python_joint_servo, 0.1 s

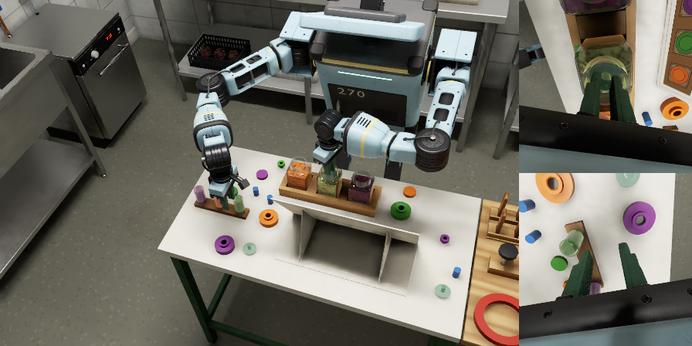R joints 105 44 -82 78 85 -92 -56, 580 -320 161, 0 0 -100, 100 0 0, 34. L joints 106 4 -93 107 -96 89 -6, 341 -59 135, 0 0 -100, 94 -33 0, 13. Torso joints 449. Base. Camera 1428 274 1410, -59 -32 -74, -37 92 -11
right.servo_j([1.830, 0.774, -1.435, 1.363, 1.477, -1.607, -0.986])
right.gripper.move(0.034)
left.servo_j([1.856, 0.072, -1.622, 1.868, -1.670, 1.545, -0.109])
left.gripper.move(0.013)
torso.move(0.449)
base.move(0.000, 0.000, 0.000)

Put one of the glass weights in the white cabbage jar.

left.servo_j([1.858, 0.071, -1.624, 1.873, -1.678, 1.545, -0.102])
left.gripper.move(0.027)
